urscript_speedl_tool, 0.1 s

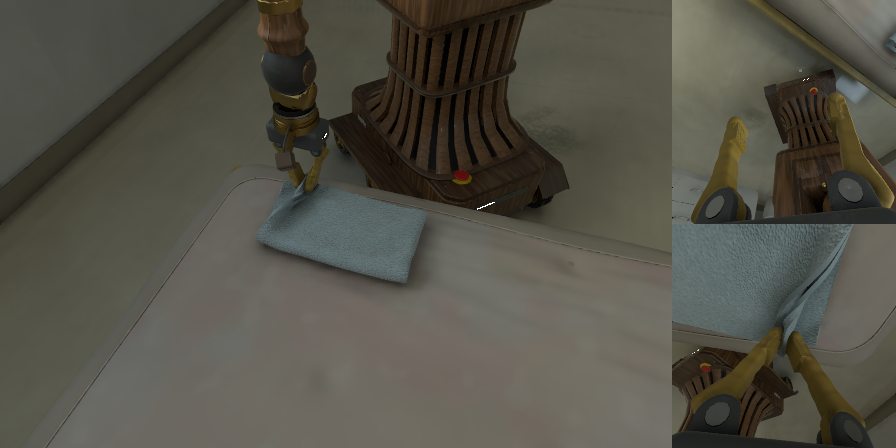R -80 517 551, 0 100 1, -92 0 39, 4. L 456 196 636, 0 100 0, -91 0 -42, 100. Camera 567, -4 75 66, 100 5 0

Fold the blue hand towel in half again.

speedl(in_tool([0.011, 0.033, 0.008, 0.01, 0.03, -0.27]), a=5) # right
rq_move(252) # right
speedl(in_tool([0.000, 0.000, 0.000, 0.00, 0.00, 0.00]), a=5) # left
rq_move(0) # left
